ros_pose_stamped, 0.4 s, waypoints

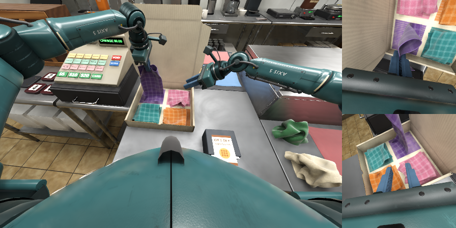R 536 -77 171, 28 73 -62, 94 -35 0, 30. L 613 109 203, 30 -5 -95, -94 16 -30, 3. Base. Head 0 52. Camera 104 0 497, 62 0 -79, 0 -100 0
right_pose: {position: {x: 0.5364, y: -0.0772, z: 0.1707}, orientation: {x: -0.740, y: -0.513, z: -0.358, w: 0.247}}
right_gripper: {position: 0.0300}
left_pose: {position: {x: 0.6129, y: 0.1085, z: 0.2034}, orientation: {x: -0.639, y: 0.753, z: -0.116, w: 0.100}}
left_gripper: {position: 0.0027}
base: {forward: 0.0000, left: 0.0000, turn_left: 0.000}
head: {pan: 0.001, tilt: 0.908}

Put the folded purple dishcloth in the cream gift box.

right_pose: {position: {x: 0.5364, y: -0.0773, z: 0.1706}, orientation: {x: -0.740, y: -0.513, z: -0.358, w: 0.247}}
left_pose: {position: {x: 0.6667, y: 0.1010, z: 0.1174}, orientation: {x: -0.658, y: 0.717, z: -0.168, w: 0.156}}
left_gripper: {position: 0.0000}
base: {forward: -0.0002, left: 0.0000, turn_left: 0.000}
head: {pan: -0.002, tilt: 0.906}
